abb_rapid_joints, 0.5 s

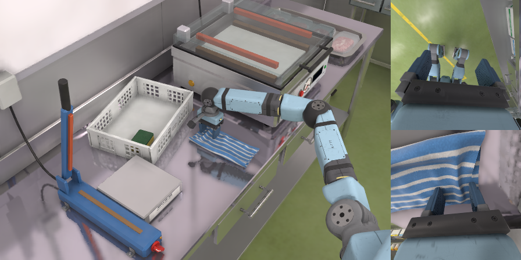R joints 48 101 -59 70 101 -82 -75, 344 -912 864, 0 0 -100, 71 -71 0, 52. L joints 89 9 -64 86 87 -115 76, 575 -13 1031, 0 0 -100, 0 -100 0, 94. Torso joints 119. Camera 609 420 2071, -11 -74 -66, -99 15 1
T_ROB_R: MoveAbsJ [47.6,101.3,-59.3,70.3,101.1,-82.2,-74.6], vmax, fine, tool0;
T_ROB_R: g_MoveTo 52.0;
T_ROB_L: MoveAbsJ [88.7,8.9,-64.4,85.9,86.6,-115.3,75.9], vmax, fine, tool0;
T_ROB_L: g_MoveTo 94.0;
Set_torso [119.4];

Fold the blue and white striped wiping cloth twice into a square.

T_ROB_R: MoveAbsJ [47.5,100.4,-59.0,69.3,100.7,-82.3,-74.9], vmax, fine, tool0;
T_ROB_R: g_MoveTo 61.1;
T_ROB_L: MoveAbsJ [88.7,8.8,-64.4,85.7,86.6,-115.3,75.9], vmax, fine, tool0;
